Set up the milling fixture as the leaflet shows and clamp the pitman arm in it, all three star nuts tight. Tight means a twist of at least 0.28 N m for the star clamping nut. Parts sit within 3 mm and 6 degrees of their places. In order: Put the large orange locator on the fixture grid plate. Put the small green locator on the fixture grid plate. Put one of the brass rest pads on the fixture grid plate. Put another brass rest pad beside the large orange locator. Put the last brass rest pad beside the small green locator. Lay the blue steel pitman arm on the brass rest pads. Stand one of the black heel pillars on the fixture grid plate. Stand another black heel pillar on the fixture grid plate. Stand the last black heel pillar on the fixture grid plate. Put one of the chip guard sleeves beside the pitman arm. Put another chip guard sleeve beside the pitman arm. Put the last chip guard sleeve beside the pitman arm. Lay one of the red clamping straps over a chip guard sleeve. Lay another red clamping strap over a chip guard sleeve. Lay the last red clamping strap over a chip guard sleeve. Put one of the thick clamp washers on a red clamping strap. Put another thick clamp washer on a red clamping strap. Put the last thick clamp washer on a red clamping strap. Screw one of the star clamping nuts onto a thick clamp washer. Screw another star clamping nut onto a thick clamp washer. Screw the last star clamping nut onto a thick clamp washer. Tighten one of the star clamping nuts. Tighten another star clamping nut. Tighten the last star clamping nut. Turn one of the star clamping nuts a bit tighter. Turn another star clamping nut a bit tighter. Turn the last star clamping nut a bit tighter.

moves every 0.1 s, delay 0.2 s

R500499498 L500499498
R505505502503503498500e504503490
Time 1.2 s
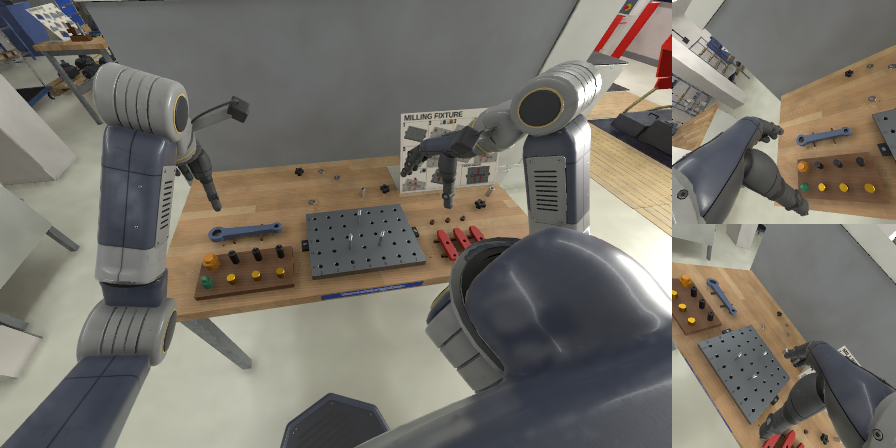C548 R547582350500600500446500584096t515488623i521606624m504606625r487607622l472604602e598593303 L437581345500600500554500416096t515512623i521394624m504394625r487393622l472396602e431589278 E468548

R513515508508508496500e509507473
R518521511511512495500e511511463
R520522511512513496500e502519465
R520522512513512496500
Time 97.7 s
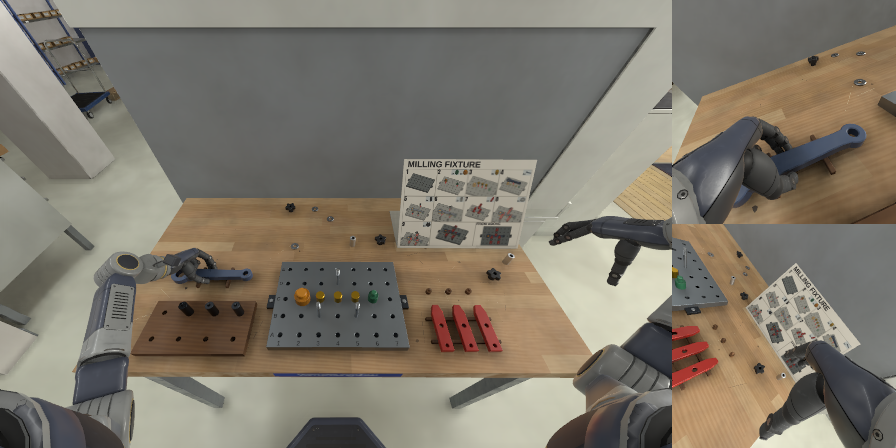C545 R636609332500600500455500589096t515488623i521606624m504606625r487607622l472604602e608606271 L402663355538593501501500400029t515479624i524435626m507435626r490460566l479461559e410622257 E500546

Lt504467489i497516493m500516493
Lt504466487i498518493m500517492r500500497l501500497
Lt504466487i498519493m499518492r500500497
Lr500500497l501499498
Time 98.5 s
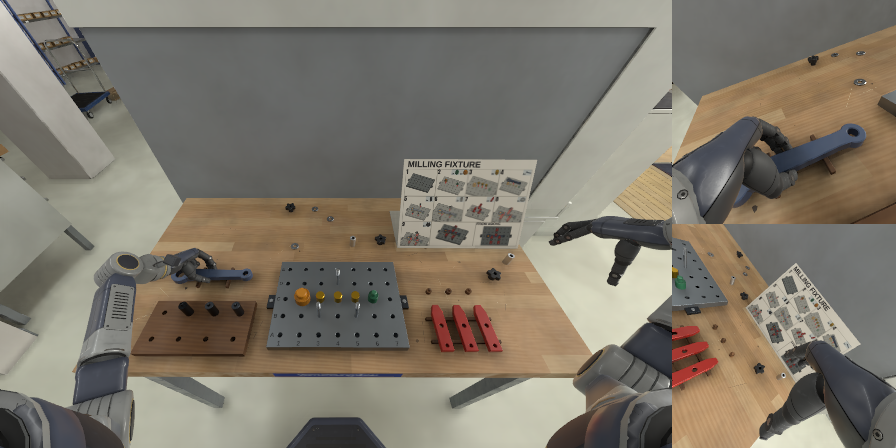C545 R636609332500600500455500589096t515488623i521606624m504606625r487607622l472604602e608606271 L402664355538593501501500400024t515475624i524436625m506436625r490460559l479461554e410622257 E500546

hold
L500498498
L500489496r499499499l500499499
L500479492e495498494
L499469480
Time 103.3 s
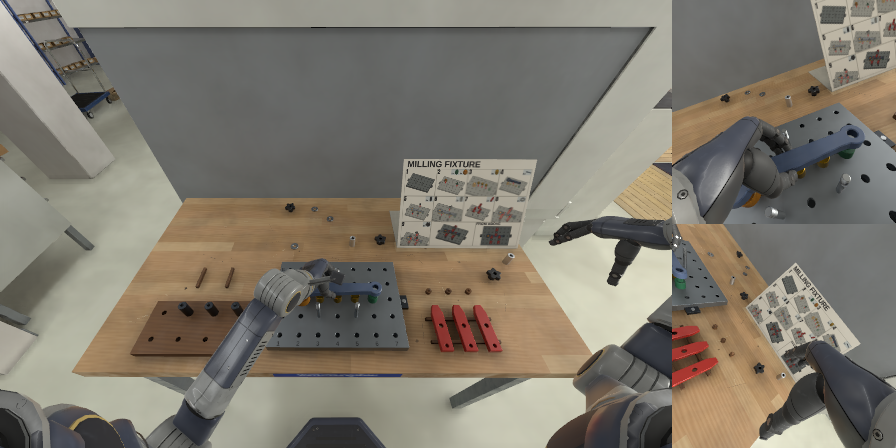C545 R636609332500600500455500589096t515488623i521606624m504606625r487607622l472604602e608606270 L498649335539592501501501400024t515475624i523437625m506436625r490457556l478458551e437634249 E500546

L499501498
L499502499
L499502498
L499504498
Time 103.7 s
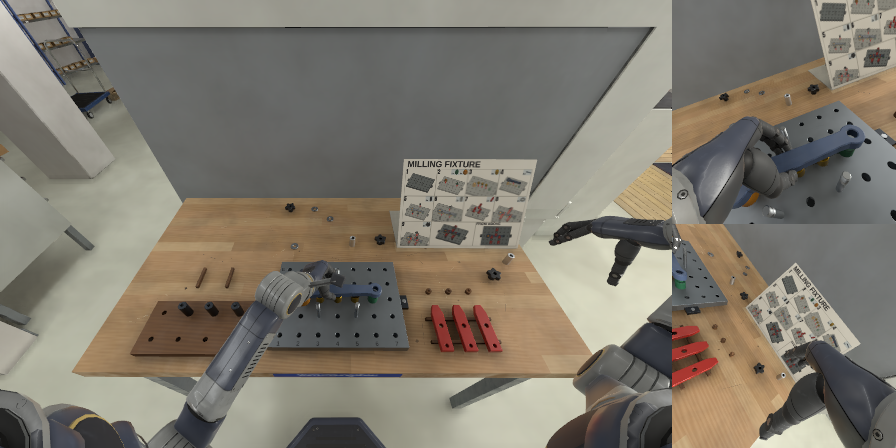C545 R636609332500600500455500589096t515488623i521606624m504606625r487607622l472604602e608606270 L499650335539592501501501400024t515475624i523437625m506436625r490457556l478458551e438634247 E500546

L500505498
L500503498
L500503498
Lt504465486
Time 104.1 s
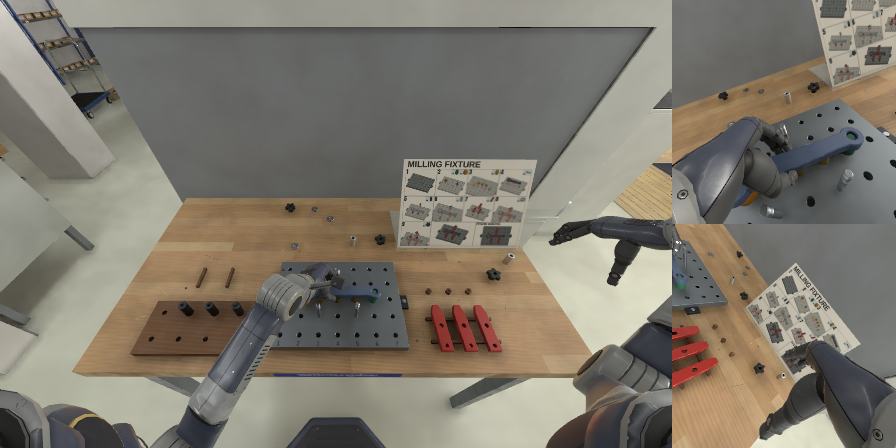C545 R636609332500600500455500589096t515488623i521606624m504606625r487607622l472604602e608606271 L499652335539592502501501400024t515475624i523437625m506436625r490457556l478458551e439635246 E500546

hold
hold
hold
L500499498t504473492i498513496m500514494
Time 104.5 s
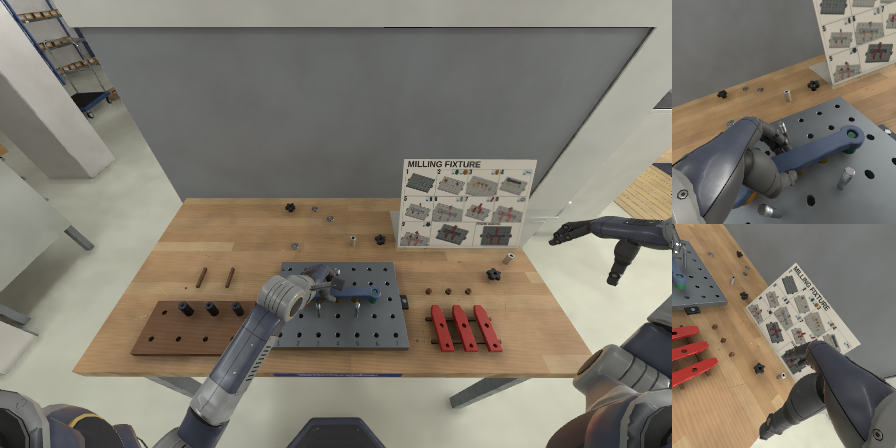C545 R636609332500600500455500589096t515488623i521606624m504606625r487607622l472604602e608606271 L499653335539592501502501400024t514475624i523437625m505436625r490457556l478458551e440635245 E500546

L500498498t501491498i499505499m500505498
Lt500501500i500499500m500499500
Lt500502500i500498500m500498500
L500497497t501503500i500497500m500497500
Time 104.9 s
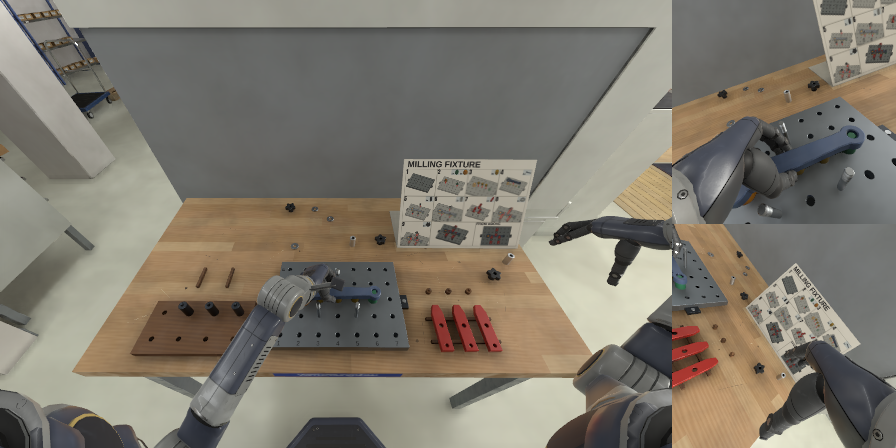C545 R636609332500600500455500589096t515488623i521606624m504606625r487607622l472604602e608606271 L499653335539592502502501400026t514477624i523436626m506435626r490457556l478458551e440635245 E500546

L499495498t501503500i500496500m500496500
L498487498t501507499i500489499m500489499r500502503l501502502
L495478498500501500500t500505500m500491499r500501503l500501503e486496518
L486472497500504502500t500503500i501494500m500494500r500502506l501502506
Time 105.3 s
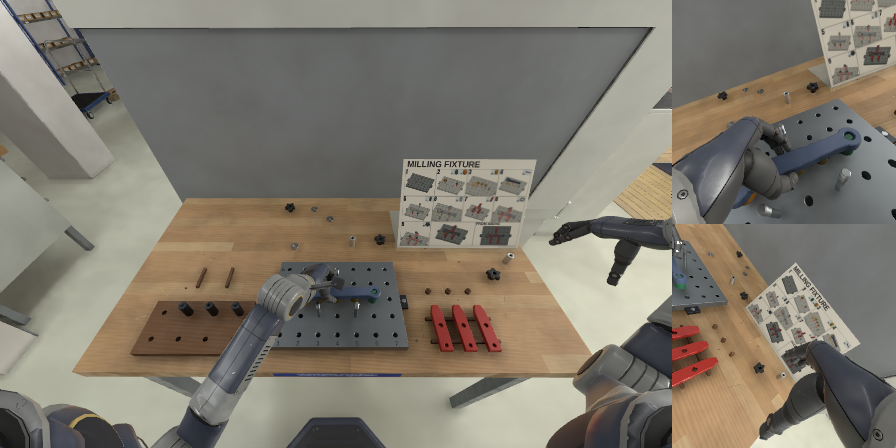C545 R636609332500600500455500589096t515488623i521606624m504606625r487607622l472604602e608606271 L499650335539592502501501400036t515481624i523430626m506429625r490457557l478459551e438634247 E500546

L474472496501508504500m501499500l500501504
L462482495502511505500t500499500
L452494495502511505500r500500502l500500502
L448499494502511505500r500500502
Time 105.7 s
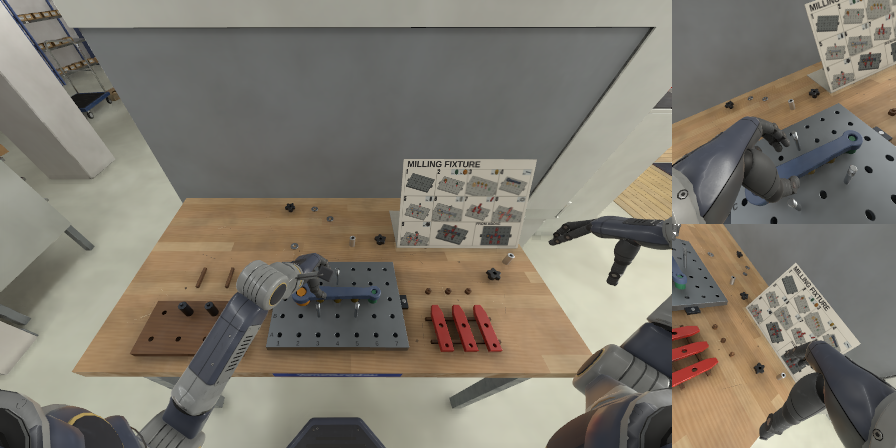C545 R636609332500600500455500589096t515488623i521606624m504606625r487607622l472604602e608606271 L488640334534594499491503400045t515484624i524424626m506423625r490459562l478460557e433633250 E500546

L448498493502511506500r500500502e493499488
L449498493502512506500r500500502l500500501
L449499494502512506500
L449499494502511506500l501500501
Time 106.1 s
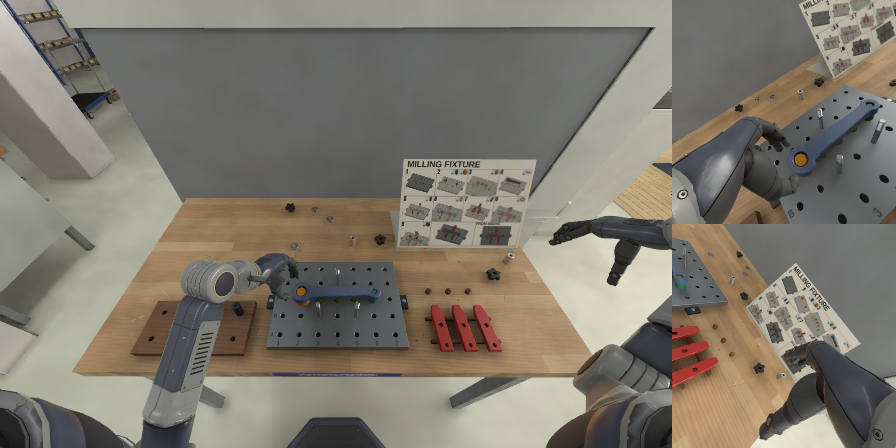C545 R636609332500600500455500589096t515488623i521606624m504606625r487607622l472604602e608606271 L466639331526596497474504404044t515483624i524424626m507423625r490459565l478460558e432633244 E500546

L448499493502511506500
L447499494502511506500
L447499495502511506500e470489500
L448499495502511505500e468487500
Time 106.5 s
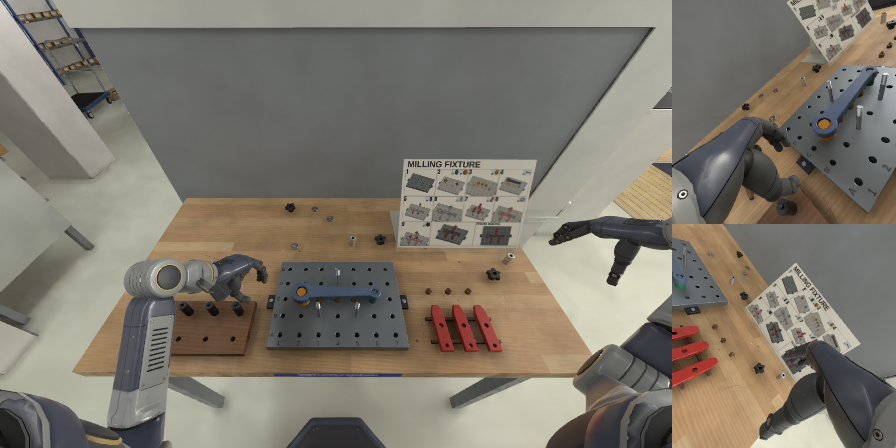C545 R636609332500600500455500589096t515488623i521606624m504606625r487607622l472604602e608606271 L443639328517598497458505409044t515483624i524424626m507423625r490459566l479461559e424631243 E500546

L449499495502511505500e471486500
L450499494502511506500
L451499494502511506500
L453500494502511505500
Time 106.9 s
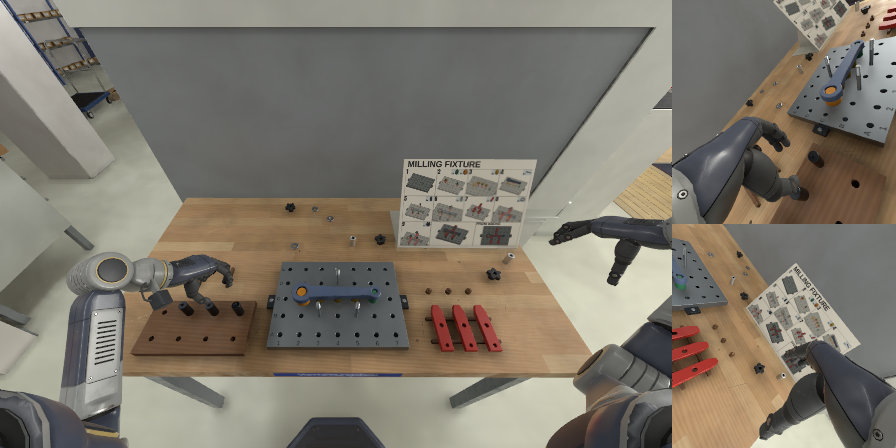C545 R636609332500600500455500589096t515488623i521606624m504606625r487607622l472604602e608606271 L421639326508600498443503418044t515483624i524424626m507423625r490459566l479461559e412625242 E500546

L457501494502510505500
L468508495501507504500
L480514496501504502500
L490511498500502501500
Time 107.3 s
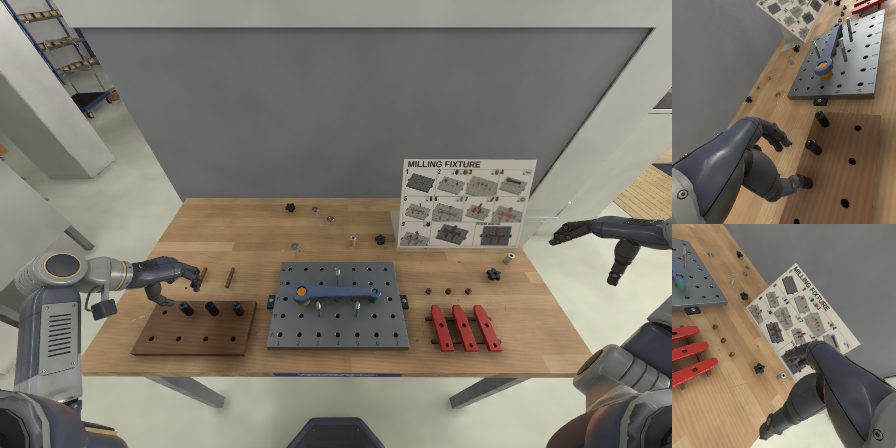C545 R636609332500600500455500589096t515488623i521606624m504606625r487607622l472604602e608606271 L403640324501600500432501427044t515483624i524424626m507423625r490459566l479461559e405620242 E500546

L497504499500501501500
hold
hold
hold
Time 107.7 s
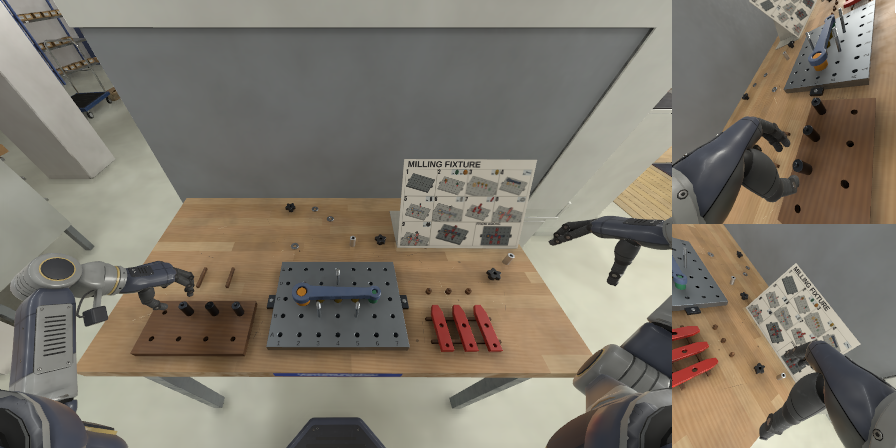C545 R636609332500600500455500589096t515488623i521606624m504606625r487607622l472604602e608606271 L400643324500600500430500429044t515483624i524424626m507423625r490459566l479461559e405620242 E500546

hold
hold
L501500500
hold
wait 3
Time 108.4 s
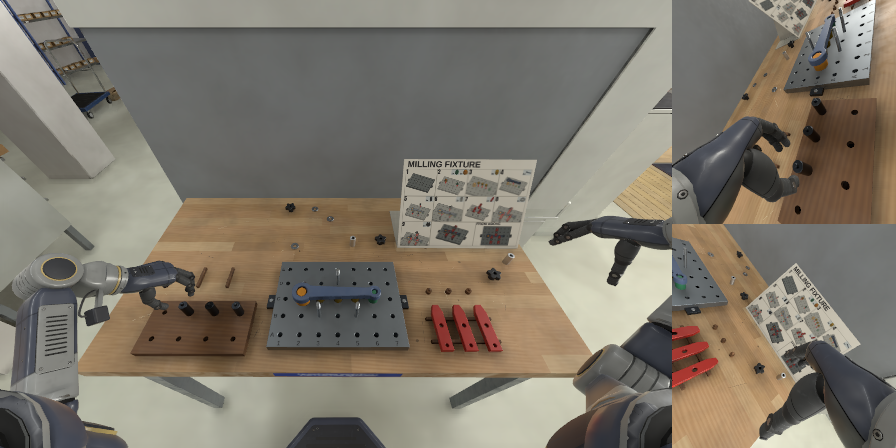C545 R636609332500600500455500589096t515488623i521606624m504606625r487607622l472604602e608606271 L401643324500600500430500429044t515483624i524424626m507423625r490459566l479461559e405620242 E500546

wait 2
L498504499t500495500i500505499m500505500
L497510498i500505499e501501497
L498516498t501500500i500501500m499500500e503502496
L500518499t501492499i499504500m500503499r500500499l500500499
L501517499t500499500i500501500m500501500r500501501l500501500
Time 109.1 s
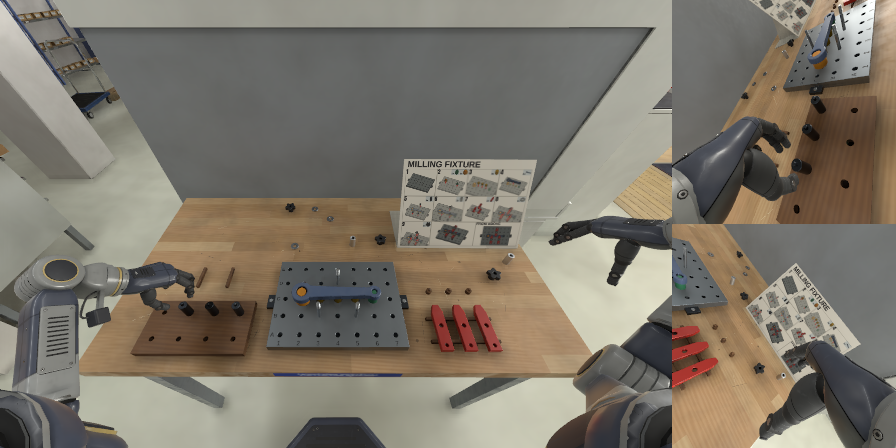C545 R636609332500600500455500589096t515488623i521606624m504606625r487607622l472604602e608606271 L400646324500600500430500429036t515479624i524428625m507428625r490459566l479461559e405621241 E500546

L501514500t500492499i499503499m500504499r500501500
L500508500t500502501i500499501m500499501r500500501l500500501
Li500499501m500500501
L500500499m500499501
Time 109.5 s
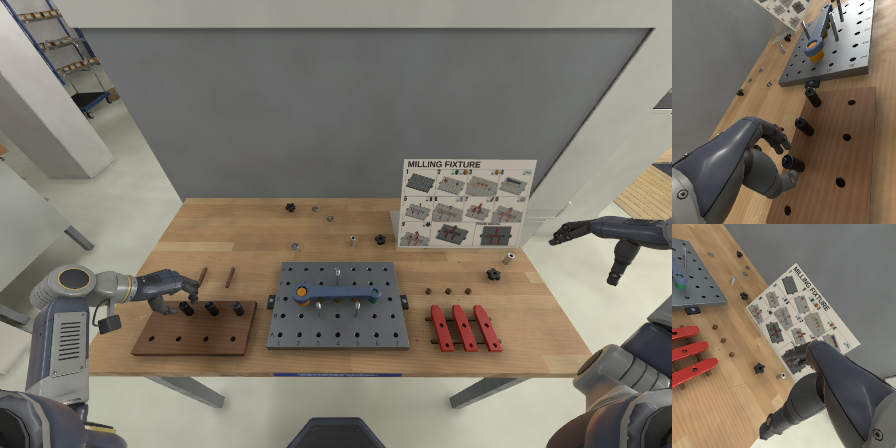C545 R636609332500600500455500589096t515488623i521606624m504606625r487607622l472604602e608606271 L400653324500600500430500428030t515474623i523430625m506429624r490460566l479461559e408623240 E500546

hold
Lt500496500i500505500m500504500
Lt500494500i500506500m500511500
Li500506500m500508500
Lt500495500i500507500m500506500
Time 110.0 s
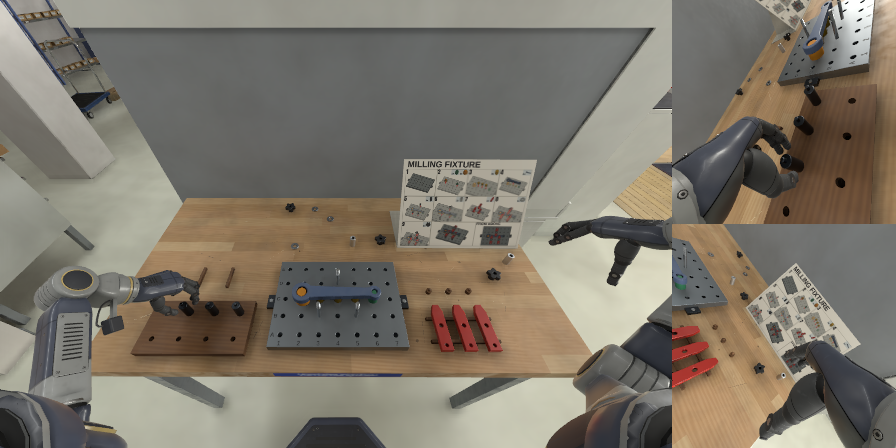C545 R636609332500600500455500589096t515488623i521606624m504606625r487607622l472604602e608606271 L400654324500600500430500429030t515475625i524431626m506431626r490460566l479461560e408623240 E500546

Lt500495500m500503500
Lt500496499i500502499m500502499r500500499
Lt500491497i499503498m500505498r500500497l500500498
Lt501485495i499505497m500507496
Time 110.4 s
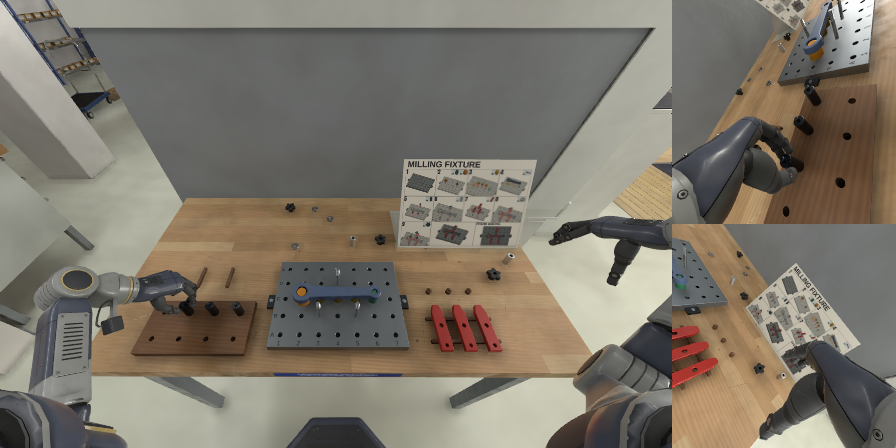C545 R636609332500600500455500589096t515488623i521606624m504606625r487607622l472604602e608606271 L400654324500600500430500429017t515471625i524438626m506438626r490460566l479461560e408623240 E500546

Li499506498r500500497l501500497
Lm499508497r500500497
Lt501486496i499507499m499509497r500500497l501499497
Li499507498r500500497
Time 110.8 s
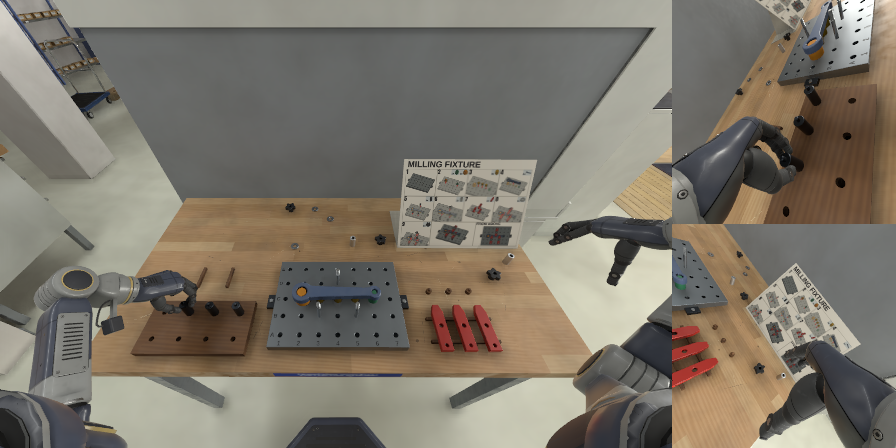C545 R636609332500600500455500589096t515488623i521606624m504606625r487607622l472604602e608606271 L400654324500600500430500429015t516468624i523439625m507439625r490460563l479461557e408623240 E500546

Lr500500497l500500498
L500499499t501485495l500500498
L500495499r500499497l500500498
L500490499
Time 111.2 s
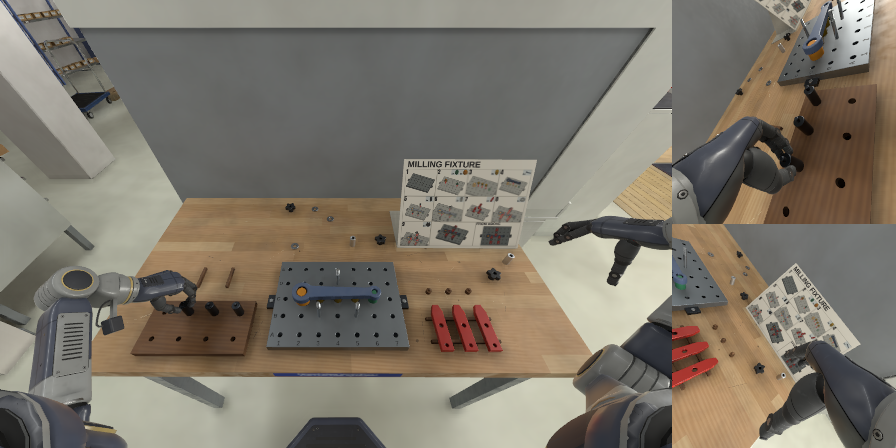C545 R636609332500600500455500589096t515488623i521606624m504606625r487607622l472604602e608606271 L400654324500600500430500429014t515469624i523440625m506440625r491460559l479460554e408623240 E500546

L500485499l500499498
L500481499
L500475499500501500500r499499499
L502470499500502500500
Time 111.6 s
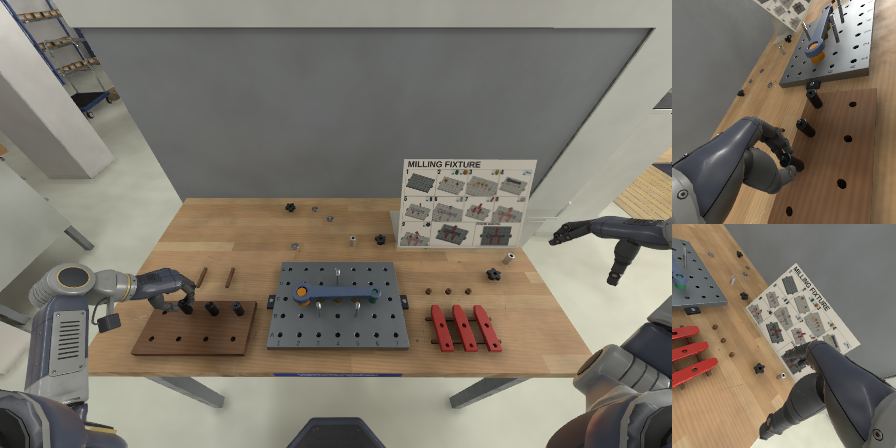C545 R636609332500600500455500589096t515488623i521606624m504606625r487607622l472604602e608606271 L400649324500600500430500429014t516469624i524439625m506439625r491459557l479459552e406621241 E500546

L511466501500504500500
L521466505500505500500e486488512
L533474510500506500500e490491515
L543485514500507500500e498496518
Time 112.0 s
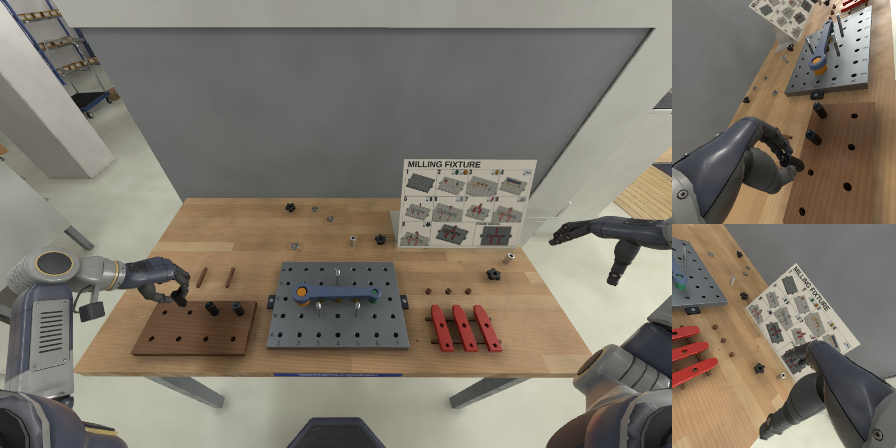C545 R636609332500600500455500589096t515488623i521606624m504606625r487607622l472604602e608606271 L404636325500600500427500432014t516469624i524439625m506439625r490458556l478459551e401617245 E500546

L548498515500507500500e504501519
L548506515500506499500e507503517
L548509515500506499500
L548508516501507500500
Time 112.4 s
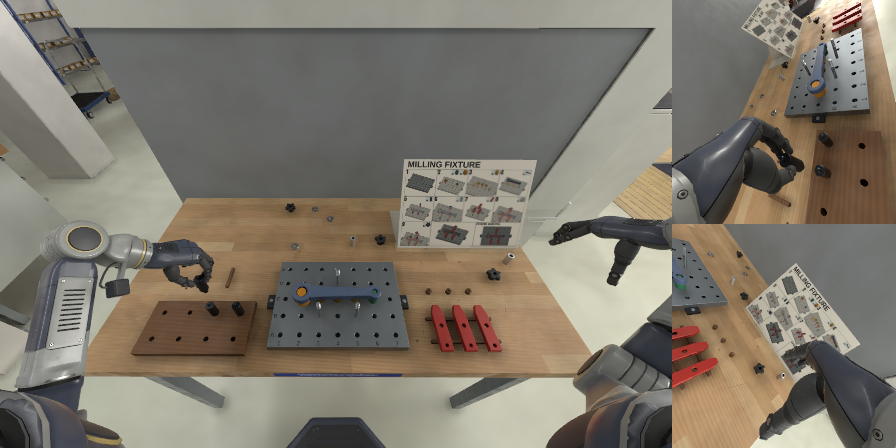C545 R636609332500600500455500589096t515488623i521606624m504606625r487607622l472604602e608606271 L422631331500600500421499439014t516469624i524439625m506439625r490458556l478459551e401617252 E500546

L547506516501507500500
L547504516500506499500
L547506516500506500500
L548508515501506500500e509495526
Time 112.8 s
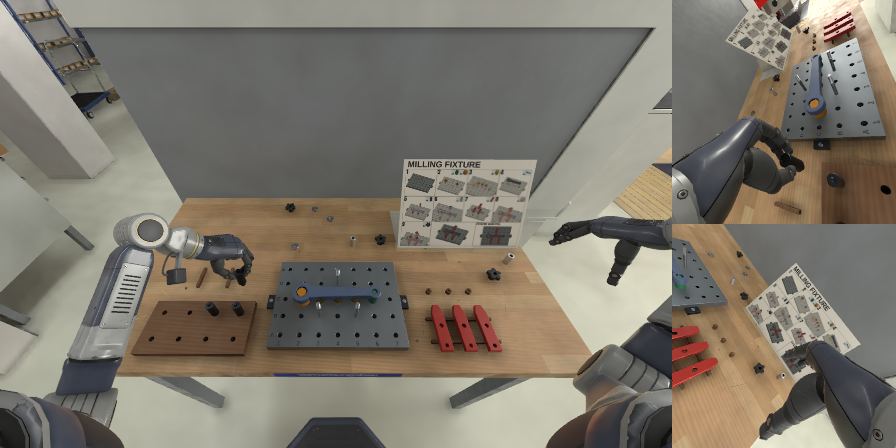C545 R636609332500600500455500589096t515488623i521606624m504606625r487607622l472604602e608606271 L443635339500600500415500448014t516469624i524439625m506439625r490458556l478459551e405617263 E500546

L547508515501506499500
L546506515501506499500
L546506514501507500500
L546506513501507500500
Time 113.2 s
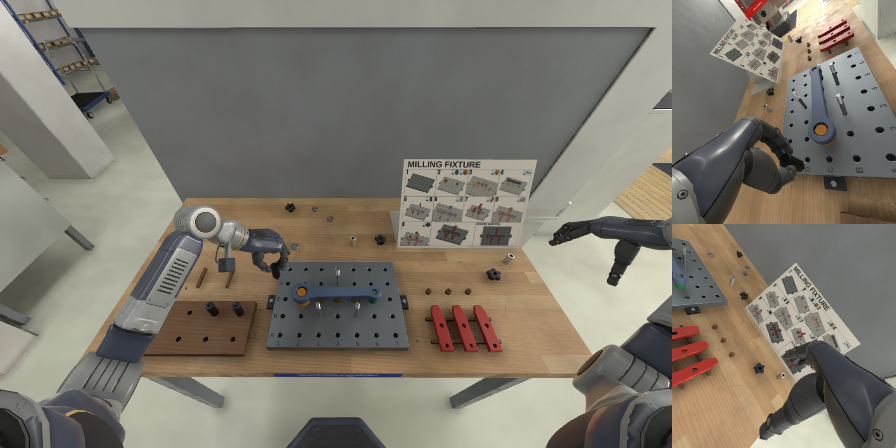C545 R636609332500600500455500589096t515488623i521606624m504606625r487607622l472604602e608606271 L464639347500600499410500456014t516469624i524439625m506439625r490458556l478459551e410615275 E500546

L547506513501506499500
L547506513501506499500e522489529
L544505513501506499500t500486495m500509495r500499499l500499500e523487528
L540505512501505500500e524489524
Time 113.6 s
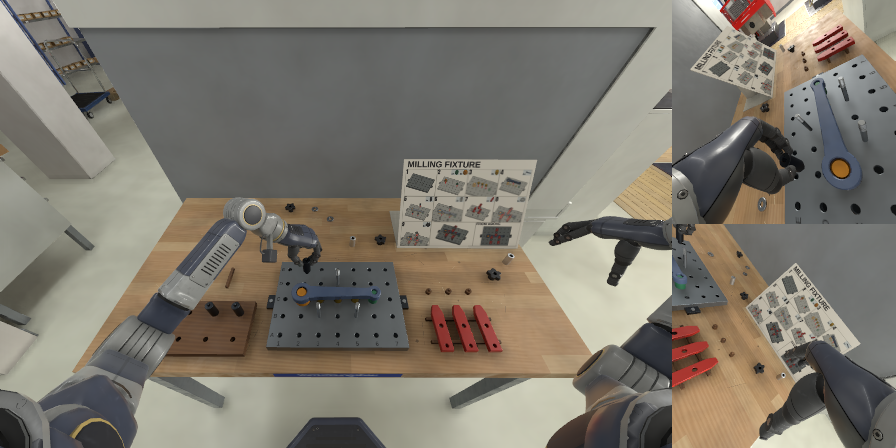C545 R636609332500600500455500589096t515488623i521606624m504606625r487607622l472604602e608606270 L485642353500600499406500465014t516468624i524440625m506439625r490458556l478459551e419611288 E500546

L529509508501504500500
L518512505
L507508502500501499500
hold
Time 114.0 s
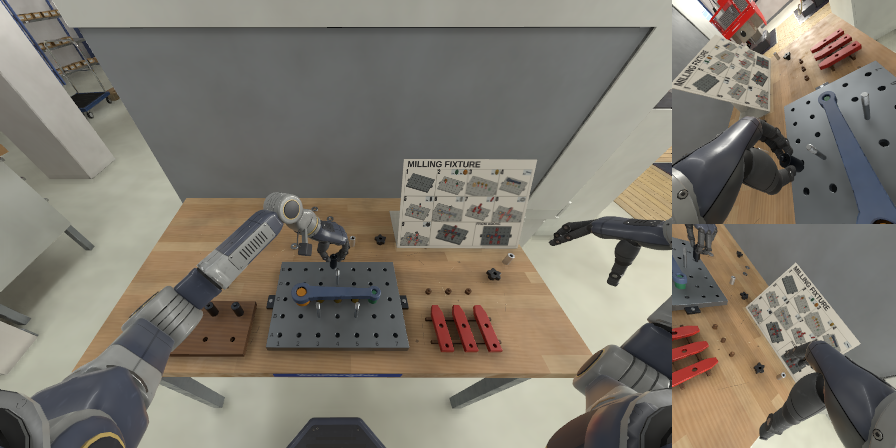C545 R636609332500600500455500589096t515488623i521606624m504606625r487607622l472604602e607606270 L501646358499600500404499472014t515469624i524440625m506440625r490457556l478458551e427608295 E500546

hold
hold
hold
hold
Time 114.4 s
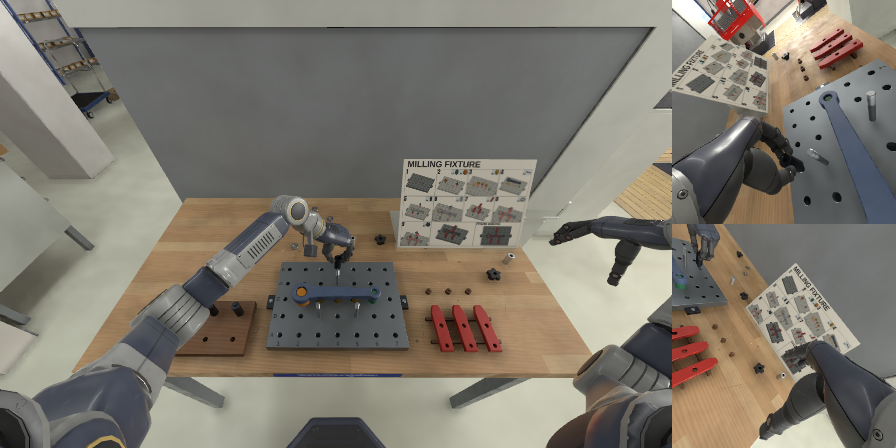C545 R636609332500600500455500589096t515488623i521606624m504606625r487607622l472604602e608606270 L502647358500600500404500473014t515469624i524440625m506440625r490457556l478458551e428608295 E500546

hold
L499499499
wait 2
L498499499501500497500
L496499500502500495500
L496500500
L498501500
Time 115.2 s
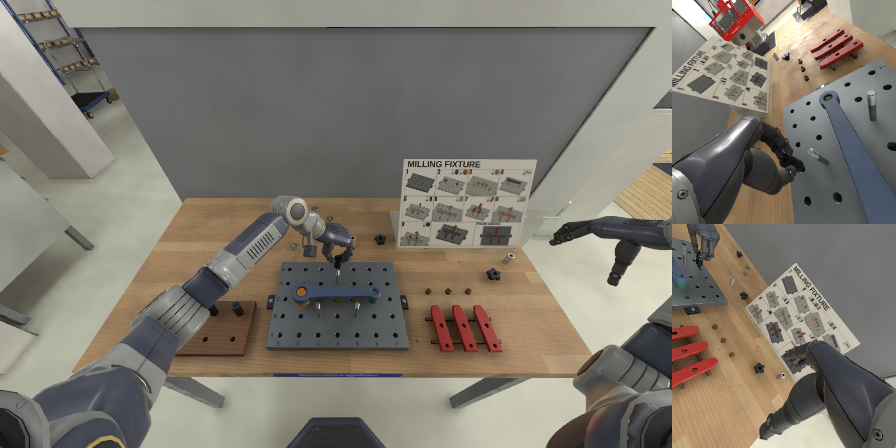C545 R636609332500600500455500589096t515488623i521606624m504606625r487607622l472604602e608606270 L502647359503600501404503473014t515469624i524440625m506440625r490457556l478458551e427609294 E500546

L499502500
L499502500
L499503500
L499503499
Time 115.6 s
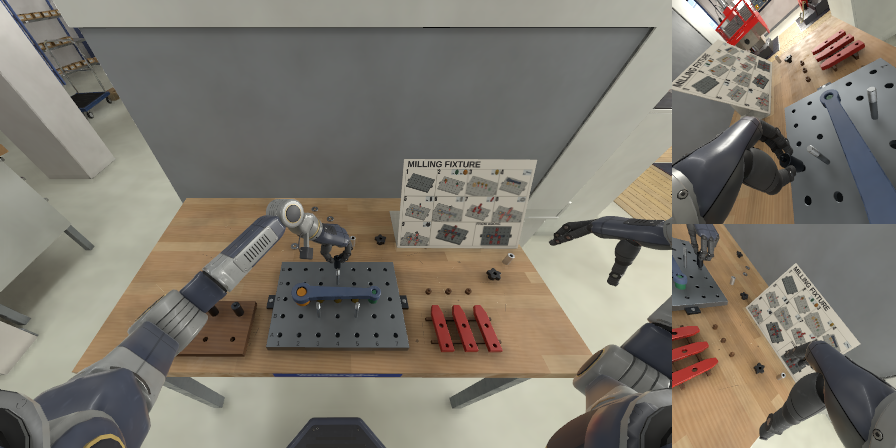C545 R636609332500600500455500589096t515488623i521606624m504606625r487607622l472604602e608606270 L501648359504600501404504473014t515469624i524440625m506440625r490457556l478458551e427610293 E500546

L499504498
L500504498
hold
L499500499
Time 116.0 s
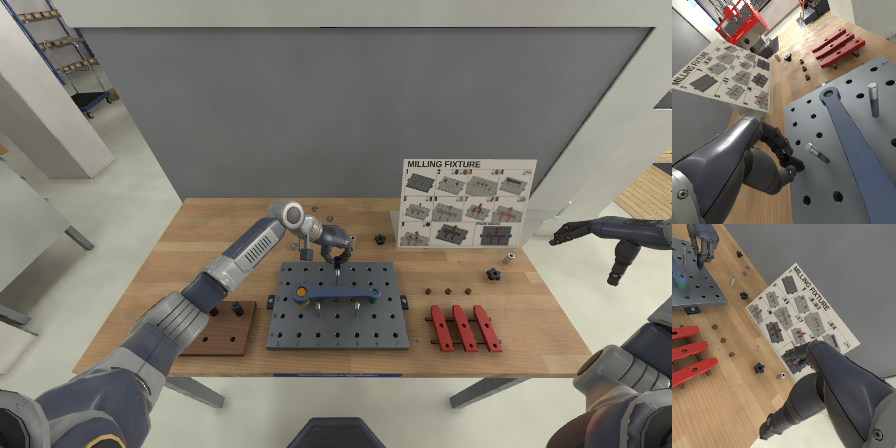C545 R636609332500600500455500589096t515488623i521606624m504606625r487607622l472604602e608606270 L501651359504600501404504473014t515469624i524440625m506440625r490457556l478458551e428610293 E500546

hold
hold
hold
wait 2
L499498498
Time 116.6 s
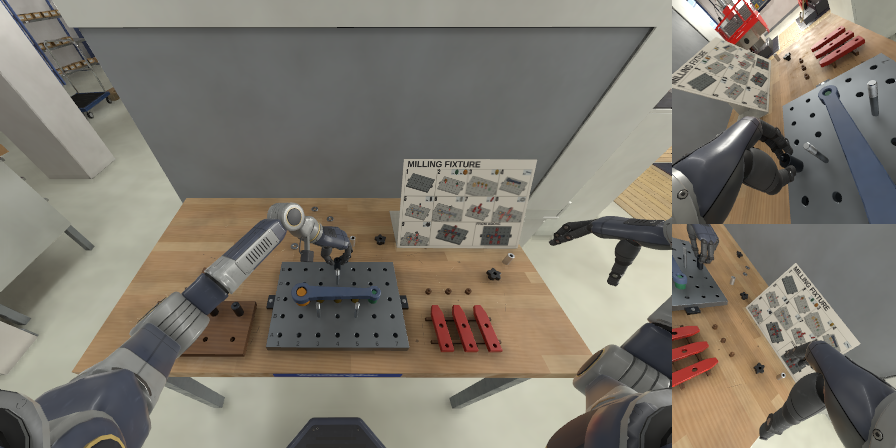C545 R636609332500600500455500589096t515488623i521606624m504606625r487607622l472604602e608606270 L502651359504600501404504473014t515469624i524440625m506440625r490457556l478458551e428610293 E500546

Lt500485496i499505499
hold
hold
L499504499
L499508499
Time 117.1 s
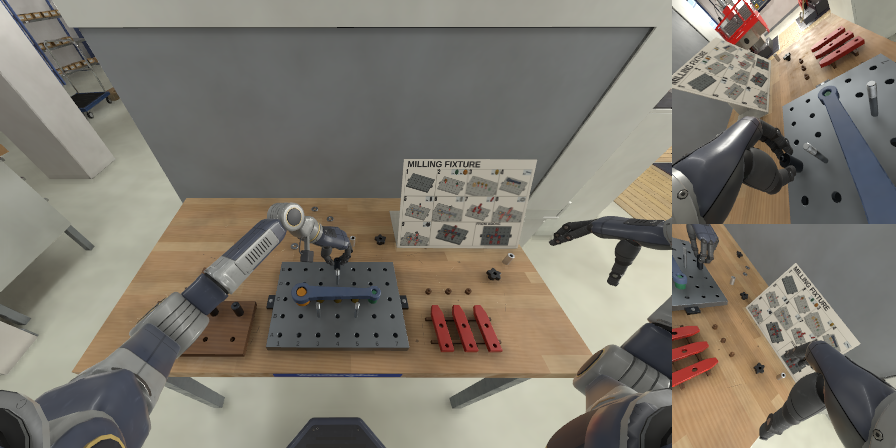C545 R636609332500600500455500589096t515488623i521606624m504606625r487607622l472604602e608606270 L501651359504600501404504473014t515469624i524440625m506439625r490457556l478458551e428610293 E500546

L499506498
hold
hold
hold
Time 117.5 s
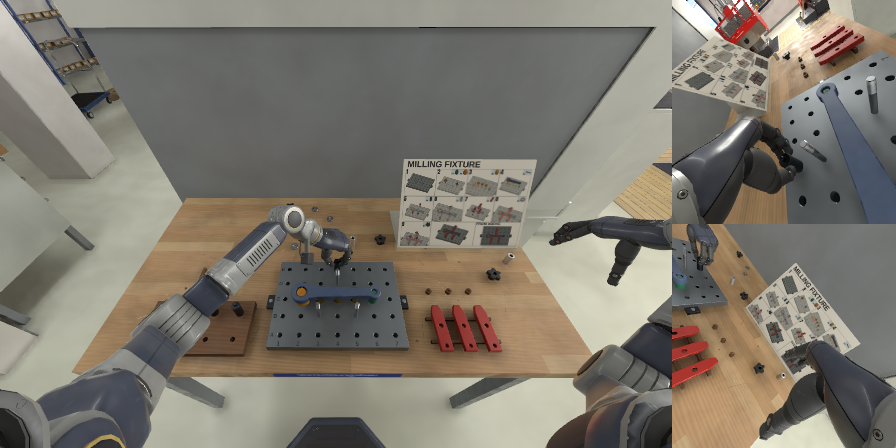C545 R636609332500600500455500589096t515488623i521606624m504606625r487607622l472604602e608606271 L501653359504600501404505473014t515469624i524440625m506439625r490457556l478458551e428611292 E500546

hold
Lt500492498i500503499m500505498
L498500499t501500500i500501500m500501500
L498499499t500502500i500498500m500499500
Lt500503500i500497500m500497500
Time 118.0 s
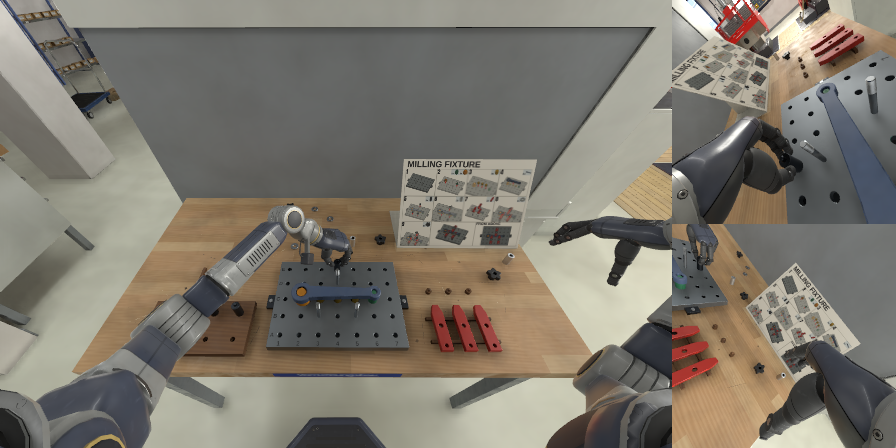C545 R636609332500600500455500589096t515488623i521606624m504606625r487607622l472604602e608606271 L501653359504600501404505473015t515469624i524440625m506439625r490457556l478458551e428611292 E500546

L498498499t500503500i500496500m500496500
L498495499t500507500i500491500m500491500r500501502l500501501
L499485499r500503503l501502505
L497476498t500504500r500502506l500501503
